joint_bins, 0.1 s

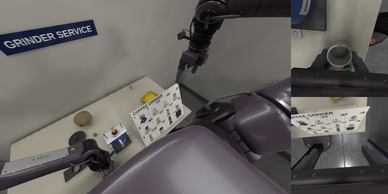R joints 28 140 -16 126 -77 47 112, 283 -427 463, 0 0 -100, 0 -100 0, 110. L joints 79 19 -129 109 -52 -23 -94, 289 80 30, 0 1 -100, -100 0 0, 59. Torso joints 805. Base. Camera 113 -49 751, 50 -39 -77, -62 -79 0

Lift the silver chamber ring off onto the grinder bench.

128 128 128 128 128 128 128 255 128 128 128 128 128 128 128 181 128 128 128 128
